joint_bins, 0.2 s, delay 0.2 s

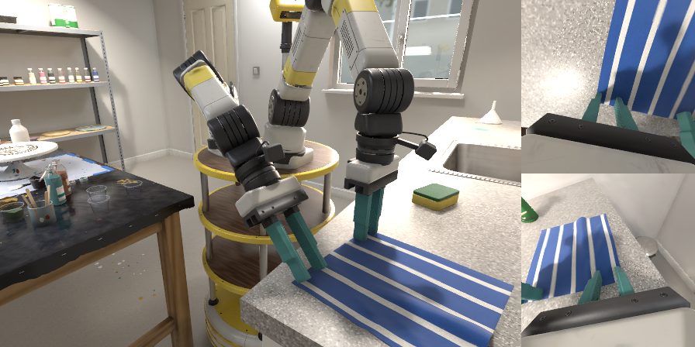R joints -35 75 31 49 -14 32 -35, 600 534 928, 11 68 -73, 99 -16 0, 30. L joints 46 27 -4 100 -6 46 36, 423 560 924, 0 0 -100, 99 -16 0, 30. Camera 960 722 1224, -74 -58 -33, -61 79 -1

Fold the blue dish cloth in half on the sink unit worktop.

127 127 127 129 128 128 130 13 127 129 128 126 128 129 129 14
